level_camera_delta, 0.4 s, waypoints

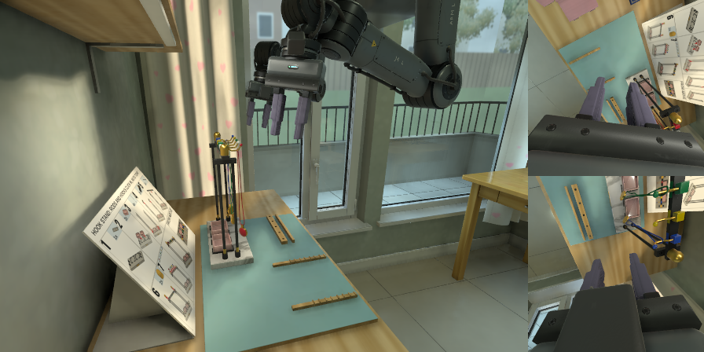R -25 91 874, -20 98 -5, -95 -20 -24, 40. L 42 68 501, -15 99 -4, -92 -13 36, 34. Base. Camera 472, -1 30 96, 100 2 0

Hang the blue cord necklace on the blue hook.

done
